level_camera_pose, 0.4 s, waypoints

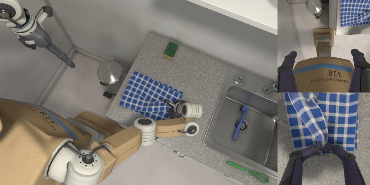R 192 991 215, -18 95 26, 50 -14 85, 4, tips 0 -11 144, 0 9 144. L -276 542 291, 0 100 0, 90 0 -43, 126, tips 0 75 146, 0 -74 147. Camera 1956, 1 96 29, 100 -1 0
R548748304482595526550486585004t500500500i500500500 L431636323500600500590500457126t500500500i500500500

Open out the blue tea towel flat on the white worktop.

R547747305505592539547463580000t500517491i500476486 L431636322500600500590500457126
